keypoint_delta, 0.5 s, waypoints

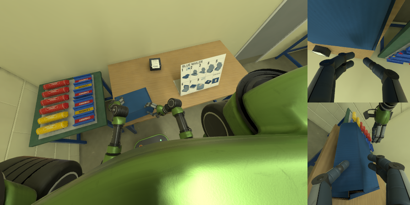R -52 770 285, -93 32 21, -17 -84 52, 44, tips 0 -32 145, 12 29 147, -12 30 147. L -284 747 356, -6 67 74, -97 12 -19, 20, tips 0 19 145, 12 -18 147, -12 -18 147. Base. Camera 893, 0 91 41, 100 0 0

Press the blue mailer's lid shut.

R500501501500503498499495503t500500500i500501500m500500500 L541490678550573377538569383t500500500i500501500m500501500 B500500500
